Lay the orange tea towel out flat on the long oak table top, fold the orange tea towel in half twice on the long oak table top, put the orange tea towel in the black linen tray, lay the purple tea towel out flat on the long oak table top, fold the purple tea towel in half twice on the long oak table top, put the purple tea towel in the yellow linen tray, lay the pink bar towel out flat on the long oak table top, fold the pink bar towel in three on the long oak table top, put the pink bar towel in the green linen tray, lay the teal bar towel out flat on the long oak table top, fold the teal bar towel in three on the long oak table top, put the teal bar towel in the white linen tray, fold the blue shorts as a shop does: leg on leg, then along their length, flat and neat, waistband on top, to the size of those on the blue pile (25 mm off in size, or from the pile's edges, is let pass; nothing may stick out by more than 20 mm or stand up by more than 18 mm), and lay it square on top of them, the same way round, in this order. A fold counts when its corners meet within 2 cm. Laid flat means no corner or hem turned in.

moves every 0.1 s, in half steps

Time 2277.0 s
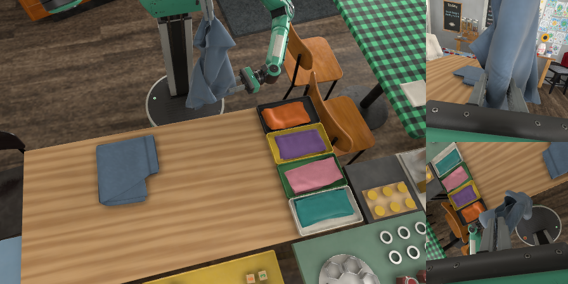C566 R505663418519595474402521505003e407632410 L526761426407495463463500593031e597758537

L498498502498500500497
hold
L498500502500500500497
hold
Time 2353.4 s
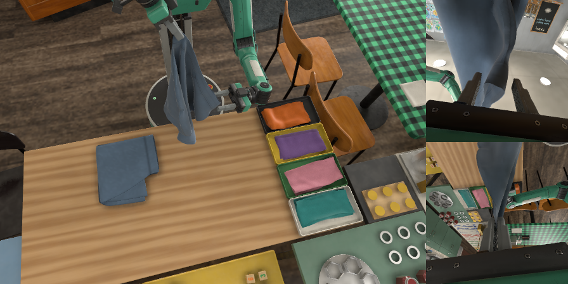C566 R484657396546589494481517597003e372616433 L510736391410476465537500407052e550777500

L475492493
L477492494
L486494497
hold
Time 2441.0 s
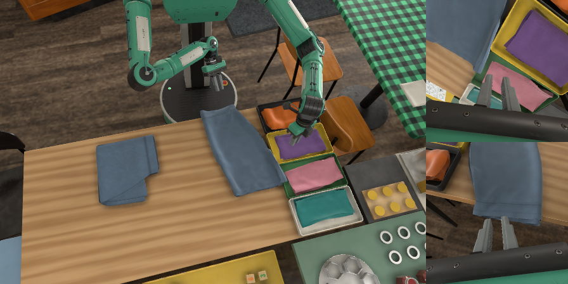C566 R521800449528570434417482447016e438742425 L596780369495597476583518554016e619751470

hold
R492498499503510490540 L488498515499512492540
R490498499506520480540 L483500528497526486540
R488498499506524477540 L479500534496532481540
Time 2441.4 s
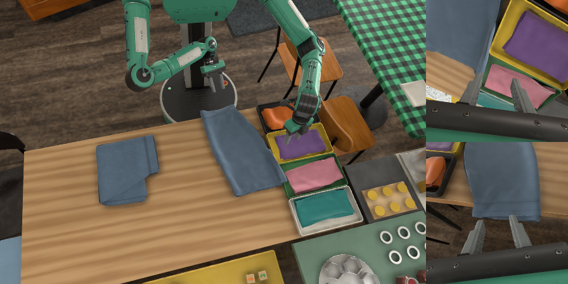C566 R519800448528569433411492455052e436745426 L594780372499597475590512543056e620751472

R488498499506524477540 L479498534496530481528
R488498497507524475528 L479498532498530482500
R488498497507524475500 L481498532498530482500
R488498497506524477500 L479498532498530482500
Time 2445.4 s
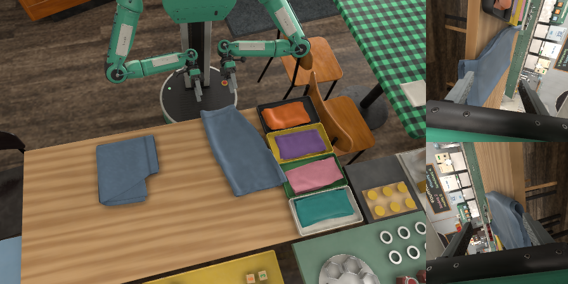C566 R496809442522525406494597525084e397783464 L539804450522534408508406467075e619778502

hold
hold
hold
R500498502
R502496502 L500500500
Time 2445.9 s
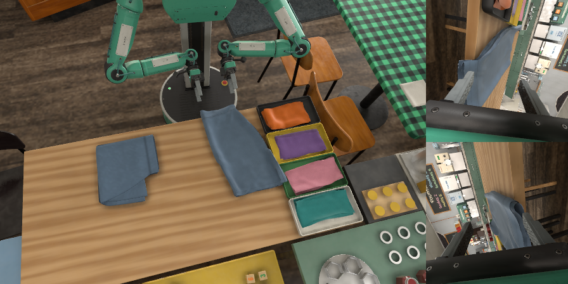C566 R496809442522526406494597525084e397783464 L539804450521534408508406467075e619778502

hold
hold
hold
R498514502488500497500 L494518501486500497500e489522527
R498528504477500494500 L488540503473500493500e478536538
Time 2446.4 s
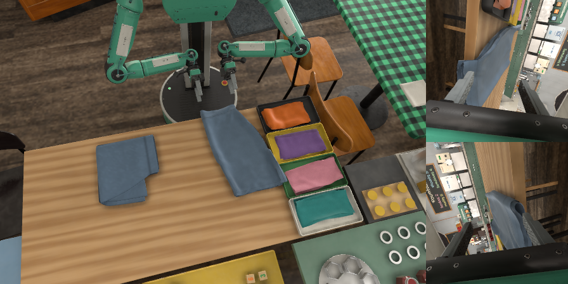C566 R496810442523523405495597522084e398783464 L538805450522530407507405470075e618779504

R497532506473500493500 L487550507467500491500
R500530502471500493500 L487546505465500490500e469530525
R500534502471500493500 L487548505465500492500e467534533
R500534504473500493500 L489550507467500493500e463534529
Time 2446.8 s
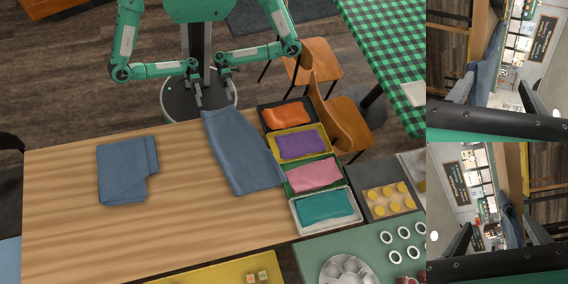C566 R496817442523500403500600500084e401787467 L536816450523504403501400496075e612787511

R499532506473500493500 L487548509467502493500e459536530
R500530504475500493500e520520522 L487544507469502493500e455532526
R500518504484500496500e510514521 L491530505480500494500
R498506504494500499500
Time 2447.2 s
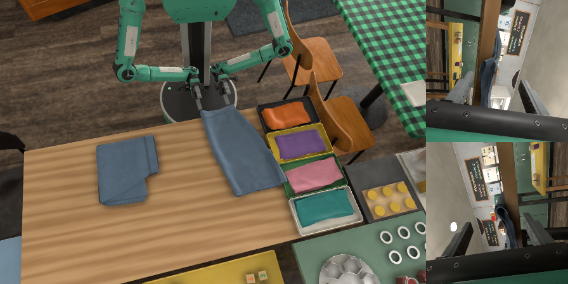C566 R496823443523483404504598483084e405791471 L534825451522482404496402517075e603793515

hold
hold
R504496478 L508500483494500499500
R506496458 L514500463488500497500
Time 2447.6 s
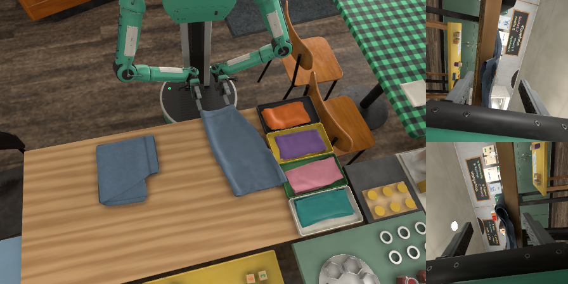C566 R497823441523482404504598483084e405790471 L534825450522481404495402519075e603793515

R507498448 L515500453484500496500
R507500450 L510498455484500496500
R507498452e507488475 L512498457486500497500
R508498457 L512498459486500497500
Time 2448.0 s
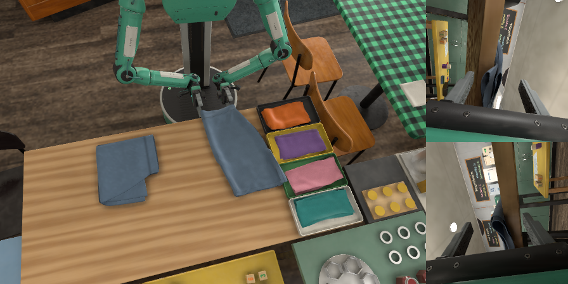C566 R498823430523482404504598483084e406788467 L537826440522470407493405530075e601793510

R507496473 L509498473
hold
hold
hold
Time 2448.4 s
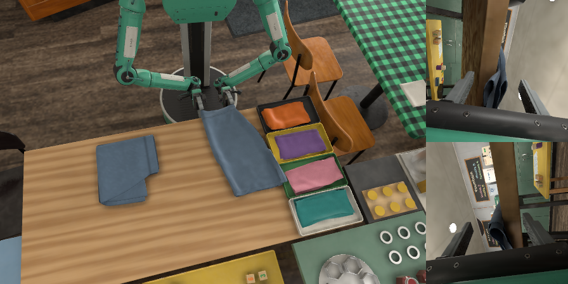C566 R499823427523482404504598483084e407787465 L538825436522466408492406533075e601793508

hold
hold
L500500500
L500500502
L500500502
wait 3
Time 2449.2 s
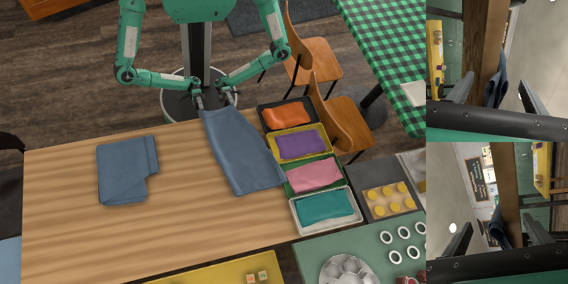C566 R499823427523482404504598483084e407787465 L538826436522466408492406533075e601793508

R500500502500500500491 L498498502498500500493
hold
L500498502500500500493
R498498502500500500491 L500498502500500500493
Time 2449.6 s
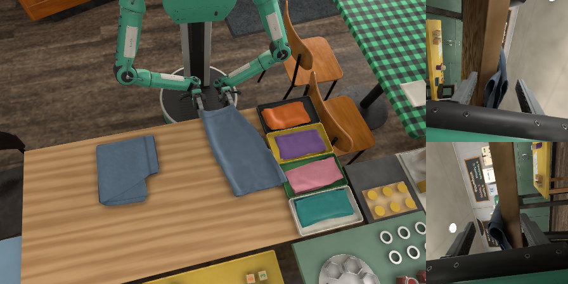C566 R499823427523482404504598483066e407788465 L538826436522466409492406533061e600793508

L500498502500500500493
R500498502500500500491 L500498502500500500493
L500500502500500500493
R500498500500500500491 L500500500500500500493
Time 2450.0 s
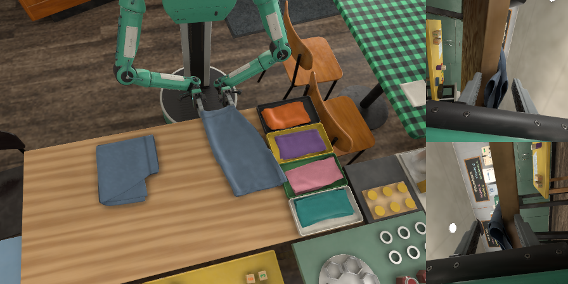C566 R499823427523483404504598483048e407788465 L538826436522466409492406533047e600793508

L500498500500500500493
R500498502500500500491 L500498502500500500493
R500498502 L500498502500500500493
R500498502500500500491 L500498502500500500493
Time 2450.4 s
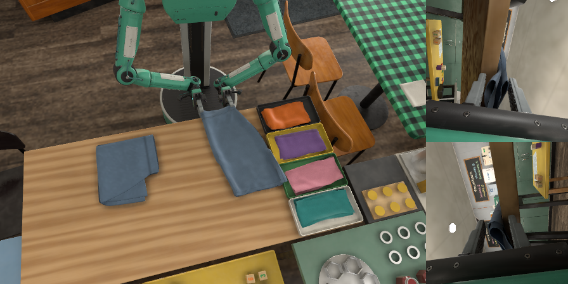C566 R499823427523483404504599483030e407787465 L538826436522466408492406533033e600793508

L500498502500500500493
L500498502500500500492
hold
hold
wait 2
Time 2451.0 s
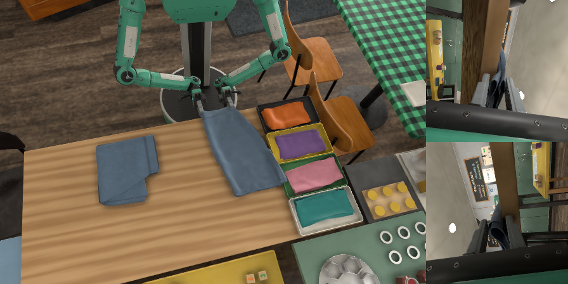C566 R499823427523483404504599483030e407787465 L538826436522466408492406533025e601793508

R500500498502500500500 L498496498506500501500
R500500496506500501500 L501492494514500503500
R501498494508500501500 L503490492518500504500e519488496
R501498494510500503500 L501490494518500504500e519488494
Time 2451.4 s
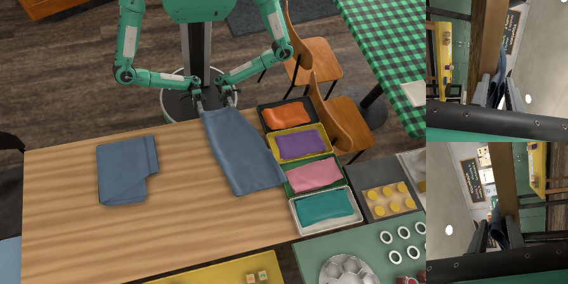C566 R499823425523487403503599488030e406787465 L539825435522476406494403523025e603792508

hold
L500496500504500500500
R500498502
hold
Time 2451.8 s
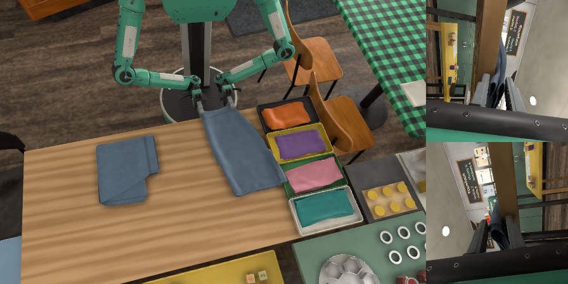C566 R499823425523489403502599490030e405787464 L539824435522479405495402520025e605791508

R500498502500500500497 L500500502500500500497
R500498502500500500496 L498500502500500500508
R500498502500500500497 L498498502500500500508
L500498502
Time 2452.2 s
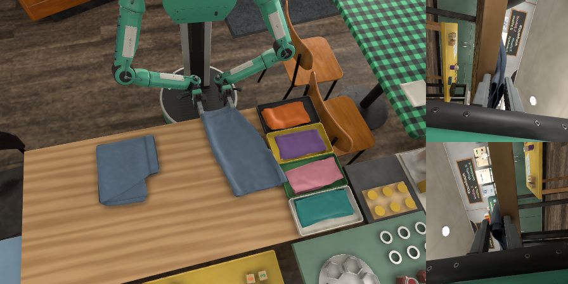C566 R499823425523490403502599490024e405787464 L538824435522480405495402520022e605791508

R500498502500500500497 L500498502498500500497
hold
R500500502500500500497 L500498500500500500497
hold
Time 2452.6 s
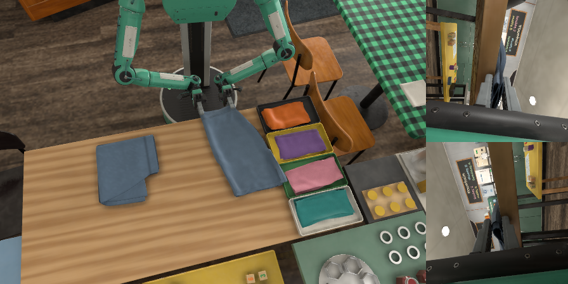C566 R499823425523490403502599490018e405787464 L539824434522479405495402520016e605791508

R500498502500500500497 L500498502500500500497
hold
R498498500498500500497 L500500502500500500497
hold
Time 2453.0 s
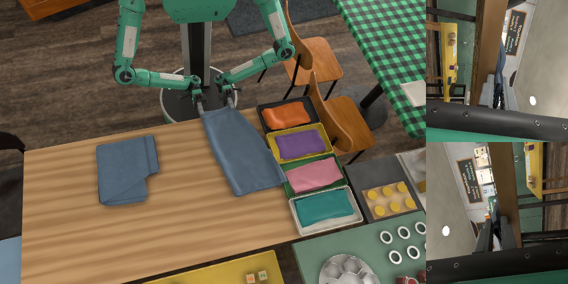C566 R499823425523489403502599489013e405787464 L539824435522479405495402520011e605791508

R500498502500500500497 L498498502500500500497
R500498502
L500498502
hold
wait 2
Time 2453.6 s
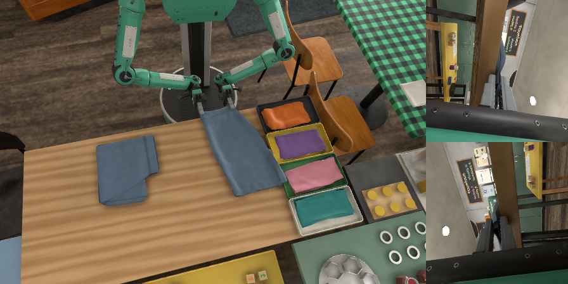C566 R499823425523489403502599490012e405787464 L539824435523479405495402520007e605791508

R500498502500500500495 L500498502500500500497
hold
R500498502500500500497
hold
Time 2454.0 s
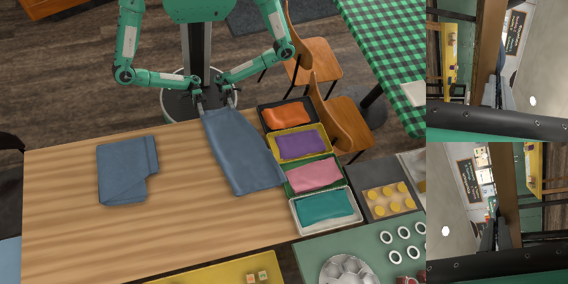C566 R499823425523490403502599490005e405787464 L539824435523479405495402520006e605791508

hold
L498498500500500500497
hold
L500498502
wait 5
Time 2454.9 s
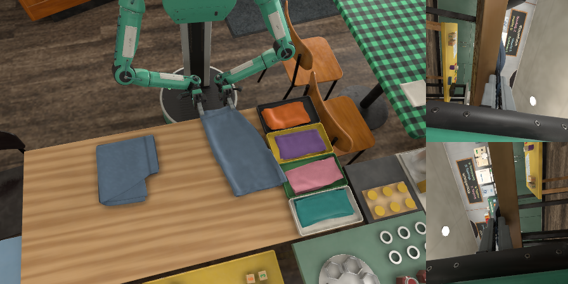C566 R499823425523490403502599490005e405787464 L539824435523479405495402520005e605791508

R498488498508500501500 L498488496510500503500
R499476494514500503500 L499476492520500504500
R499472492518500504500 L499470492523500506500
R499472492518500504500 L499470494523500506500
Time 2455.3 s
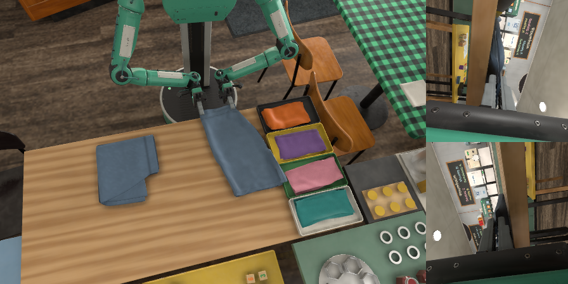C566 R499819423523500403500600500005e402785463 L538820433523494403499400506005e608789508

R499472494518500504500e484480482 L501472492525500507500
R499472494518500504500 L501474492526500505500
R501474492518500504500 L501474492524500504500
R501472492518500504500 L501470490523500506500e517482486
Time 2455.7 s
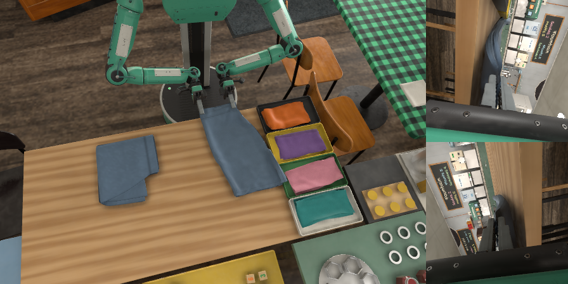C566 R499813422523514404497599514005e399781460 L539814431523513404502401487005e612786508

R499462488520500504500 L500460484523502506500
R500454482522502506500 L498452478524502504500
R498450478523504506500 L501448474524502504500
R498448476524504504500e499470470 L501448474523502506500
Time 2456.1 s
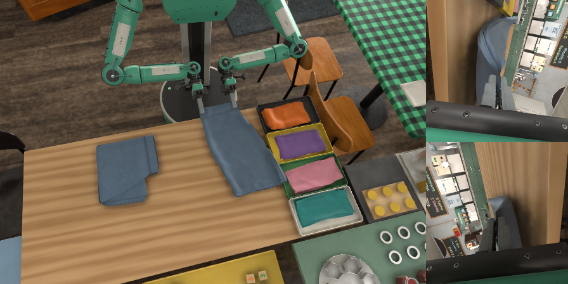C566 R499804417521531407494595530005e397776456 L539804426521531407506405470005e616781504

R500448476522502504500e501468466 L500448476522502506500
R500448476522502504500 L498448476522502504500
R498446478524504504500 L499448474524504504500e504474458
R500446478524504504500 L499448474524504504500e504470456
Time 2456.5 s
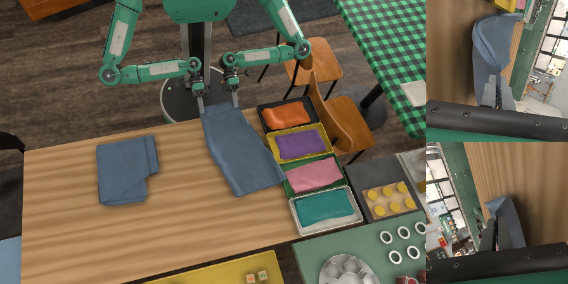C566 R499793412518547413491588546005e397770449 L539793420517547413509412454005e617777496

R500448480522504504500 L500448476522502504500e500474456
R500448482522502504500 L501446474522502504500
R498446482520504504500 L499448472520504504500
R498446482518506504500 L499448472518506504500
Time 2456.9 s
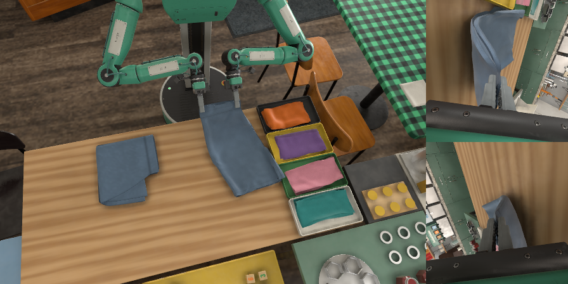C566 R499782407514560421490580559005e400764443 L539783414513560421509420441005e617771487

R500446482516506502500 L501448474516506502500
R500446484516508502500 L502448476516506502500
R499446486516508502500 L500446476516506502500
R502446484514506501500 L501446472516506502500
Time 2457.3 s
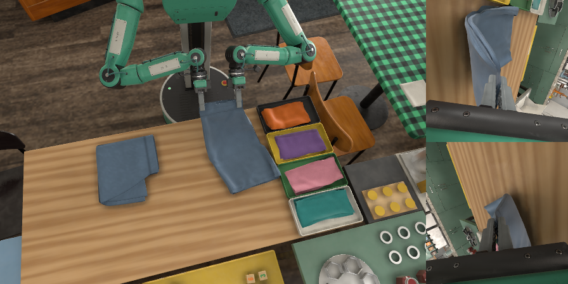C566 R500771403509569428493572569005e405759438 L539772408509569428507428431005e616765479

R502446482514506503500e525468472 L501446472516506502500
R500446482516508504500e527466473 L501444472516506502500
R500446482516508502500e527468474 L499446474516506502500
R500446484516506502500e519456472 L498448476514506501500
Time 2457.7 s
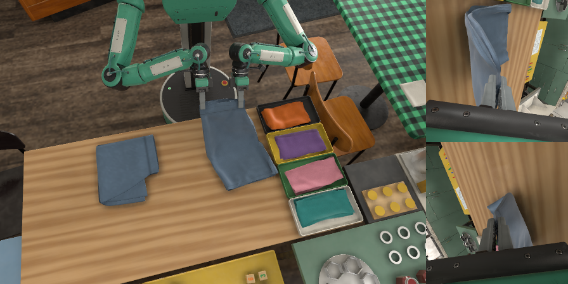C566 R500760399505577436495564577005e411752432 L539761402505577437505437423005e614758470

R501444494514508501500e515432465 L500446482512508501500
R504438502510512499500e514418463 L501440490510512501500
R505438509508512499500e513414467 L501438494510512501500
R505438511510512499500e513412471 L503438492510512501500e509444473
